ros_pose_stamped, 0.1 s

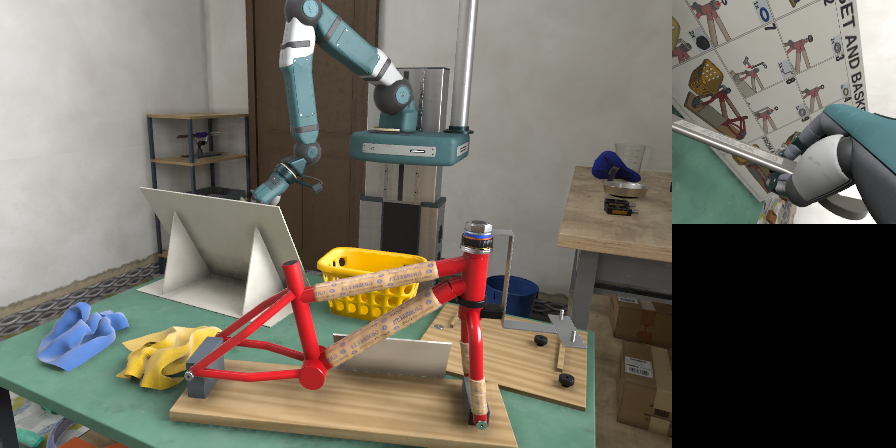R 358 -284 901, -6 -48 -87, 98 -18 3, 0, tips 16 38 123, 18 50 124, 6 46 61. Base. Camera 1447 428 1234, -89 -38 -26, -40 92 2
pose: {position: {x: 0.3584, y: -0.2837, z: 0.9011}, orientation: {x: 0.746, y: 0.617, z: -0.182, w: 0.173}}
gripper: {position: 0.0000}
thumb: {thumb_x: 0.0155, thumb_y: 0.0384, thumb_z: 0.1232}
index: {index_x: 0.0180, index_y: 0.0503, index_z: 0.1236}
middle: {middle_x: 0.0065, middle_y: 0.0456, middle_z: 0.0613}
base: {forward: 0.0000, left: 0.0000, turn_left: 0.000}

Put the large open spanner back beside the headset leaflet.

pose: {position: {x: 0.3513, y: -0.2996, z: 0.8871}, orientation: {x: 0.756, y: 0.603, z: -0.187, w: 0.173}}
thumb: {thumb_x: 0.0175, thumb_y: 0.0494, thumb_z: 0.1202}
index: {index_x: 0.0191, index_y: 0.0392, index_z: 0.1185}
middle: {middle_x: 0.0064, middle_y: 0.0454, middle_z: 0.0630}
